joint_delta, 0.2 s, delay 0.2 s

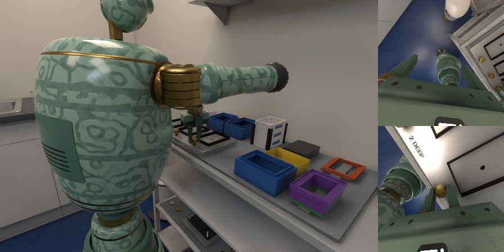R joints 102 37 -107 134 109 -92 70, 332 -126 58, 1 0 -100, 83 -56 1, 26. L joints 134 75 -109 123 147 -121 106, 380 345 219, 0 0 -100, 29 -96 0, 110. Torso joints 305. Base. Camera -361 -533 400, 80 50 -33, 53 -85 1

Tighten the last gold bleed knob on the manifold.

R549489452502489552999487 L502499500499503498502500 T499 B500500500
